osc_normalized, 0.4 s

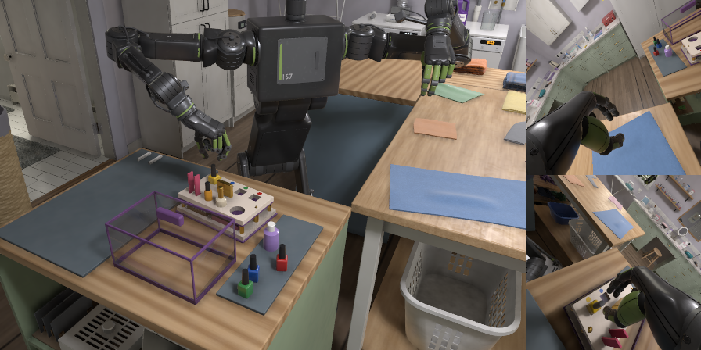R 315 -329 152, 0 2 -100, 36 93 2, 24, tips 15 27 124, 24 66 126, 7 66 125, -10 40 66, -21 39 59. L 400 249 325, 1 0 -100, -91 42 -1, 32, tips 15 -23 124, 24 -70 125, 7 -70 125, -10 -41 66, -21 -39 60. Base. Camera 1366 -479 698, -83 23 -50, 26 96 1

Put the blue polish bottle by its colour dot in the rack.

[0.234, 0.075, 0.019, 0.002, 0.004, -0.193, 0.49, 0.000, 0.000, 0.000, -0.006, 0.007, 0.000, 0.000, 0.000, 0.000, 0.000, 0.000, 0.000, 0.000, 0.000, 0.000, 0.000, 0.000, 0.000, 0.000, 0.000, 0.000, 0.33, 0.000, 0.000, 0.000, 0.000, 0.000, 0.000, 0.000, 0.000, 0.000, 0.000, 0.000, 0.000, 0.000, 0.000, 0.000, 0.000, 0.000, 0.000]
